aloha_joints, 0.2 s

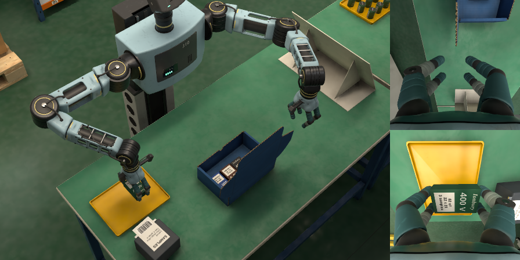R joints 74 100 -93 132 79 -74 33, 312 -374 910, 1 0 -100, 100 0 1, 77, tips 18 -46 131, 19 47 132, -19 47 132, -19 -46 132. L joints 88 35 -73 74 -96 104 -143, 564 215 1062, 0 0 -100, -100 0 0, 36, tips 19 26 131, 19 -26 131, -19 -26 131, -19 26 131. Torso joints 724. Base. Camera 1189 -815 2500, -47 39 -80, 65 76 -1
[1.528, 0.617, -1.272, 1.285, -1.683, 1.821, -2.490, 0.32, 0.019, 0.026, 0.131, 0.019, -0.026, 0.131, -0.019, -0.026, 0.131, -0.019, 0.026, 0.131, 1.293, 1.748, -1.616, 2.311, 1.380, -1.300, 0.584, 0.69, 0.018, -0.046, 0.131, 0.019, 0.047, 0.132, -0.019, 0.047, 0.132, -0.019, -0.046, 0.132, 0.724, 0.000, 0.000, 0.000]

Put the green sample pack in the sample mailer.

[1.526, 0.618, -1.272, 1.286, -1.683, 1.818, -2.490, 0.32, 0.019, 0.027, 0.131, 0.019, -0.026, 0.131, -0.019, -0.026, 0.132, -0.019, 0.026, 0.131, 1.305, 1.556, -1.568, 2.337, 1.379, -1.379, 0.794, 0.55, 0.018, -0.024, 0.130, 0.019, 0.010, 0.126, -0.019, 0.010, 0.126, -0.019, -0.009, 0.126, 0.726, 0.000, 0.000, 0.000]
